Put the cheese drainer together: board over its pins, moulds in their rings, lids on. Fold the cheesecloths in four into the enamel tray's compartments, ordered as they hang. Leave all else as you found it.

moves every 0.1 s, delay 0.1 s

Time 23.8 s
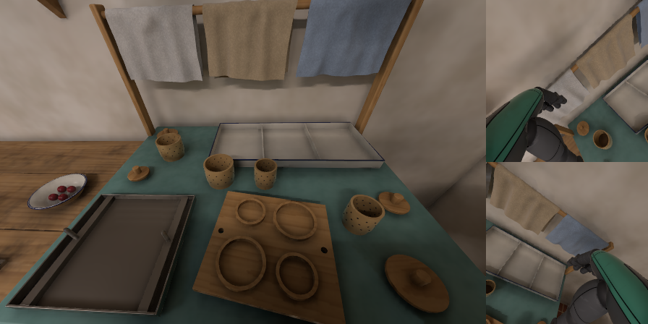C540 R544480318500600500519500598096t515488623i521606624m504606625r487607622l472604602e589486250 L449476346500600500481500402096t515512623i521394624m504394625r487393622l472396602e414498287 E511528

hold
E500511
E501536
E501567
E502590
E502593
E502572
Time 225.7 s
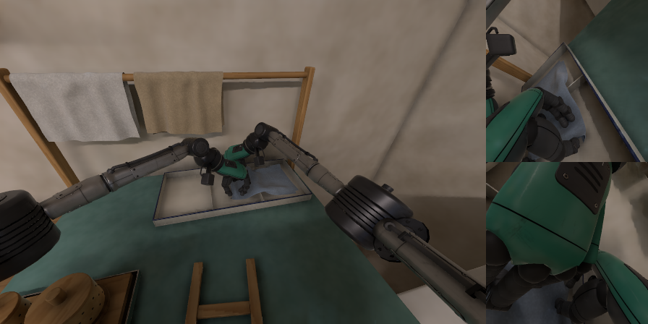C533 R492601386498597525400495509024t515528624i524569626m506563625r490540566l479539560e552557300 L496601358501599513404504474022t515475625i524437625m507439626r490460566l479461559e418554285 E494526

R507506500t500504500i500492499m500495500 L505504502t500494500i500505500m500506500
R507506501t500505500i500492499m500495500 L504504502t500493500i500505500m500506500
R505506501t500505500i500492499m500495500 Lt501493500i500505500m500506500
Rt500505500i500493500m500495500 Lt501492499i500505500m500506499
Rt500505500i500494500m500495500 Lt501491499i500505500m500506499
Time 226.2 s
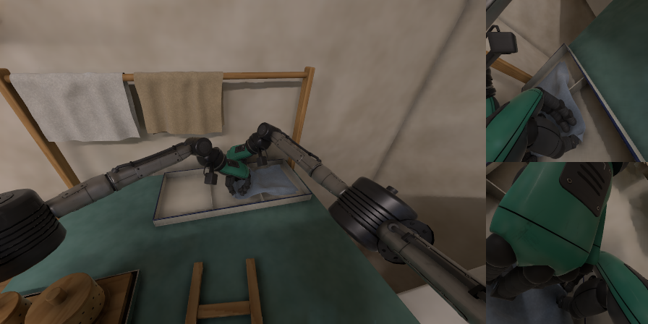C533 R494601386497597525401495509010t515534625i524562626m506556626r490540566l479539560e554558300 L497601359501599513404505474009t514470625i524444626m507448626r490460566l479461559e419554286 E494526

Rt500505500i500493500m500495500 Lt501496499i500506499
R503506500t500505500i500491499m500494500 Lt501492498i499503498
Rt500506500i500491499m500494500 Lt502489497i499505498m499505498r500500498l500500498
Rt500507499i500491498m500495499 Lt502487497i499505498m499505497r500500497
Rt500505499i500491498m500497498 Ll501500497
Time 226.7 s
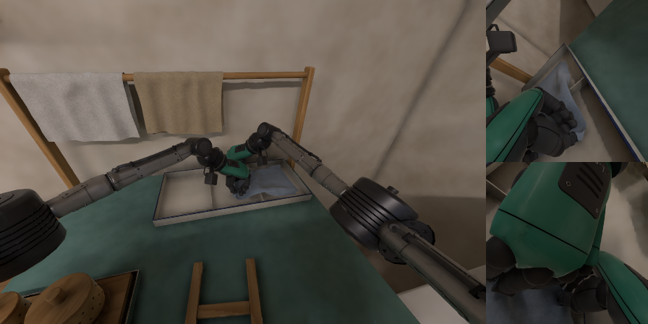C533 R494601386497597525401495509000t515537626i524555627m506551627r490540566l479539560e554558300 L497601359501599513404505474000t514465624i523449625m507452626r490460565l479460558e419554286 E494526

Rt500509497i499494498m500494497 Lt502490497r500500497
Rt501513496i497493498m499492496r500500497l500500498 Lt502490497r500500497l501499498
Rt501514495 Ll500500498
Rr500500497l501500497 Lr500500497l500500498
Rr500500497l501500497 Ll500500498
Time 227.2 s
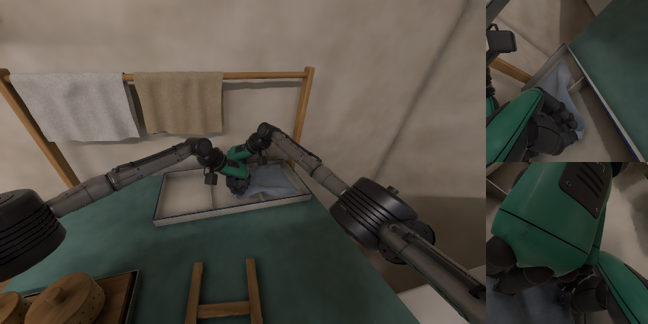C533 R494601386498597525400496509000t514537626i524552626m506551627r490540564l479539558e554558300 L497601359501599513403504474000t514464624i524451624m507451625r490460561l479460555e419554286 E494526

Rr500500497 Lr500499497l500499498
Rt502519494i498493497m499490495r500500497l500500498 L500503501t502486496i499503499m499507497l500499498
R502505502t503523492i498491496m499488494r500500497l500500498 Lt503482494i498505498m498509495
R502504502l500500498 L500502501r500499499l500499498
R502502502r500501497l500501498 L500500500i498506498m499510495r500499499
R503498501500499500500l500501498 L501496500t504483494
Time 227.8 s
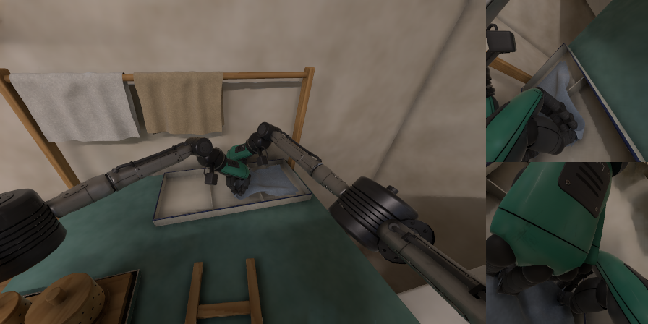C533 R494601386498597525400496509000t515538625i524551626m507551627r491540559l479539554e554558300 L497601359501599513403504474000t513462624i523451624m505451625r490459558l478459552e419554286 E494526

R504493501500499501500 L503491501500500501500r500499499
R506488502500499501500r499501499l500501499 L505486501501499502500m498510495
R507483501501499501500t501520493i497493497m498489494l500501499 L507483501t503482493i498507497r499499499
R507483500501498501500t501515495i498495498m498491495r499501499 L508482500501499502500
R505485501t501513496i499496499m498492496r500502499 L507483500501499502500
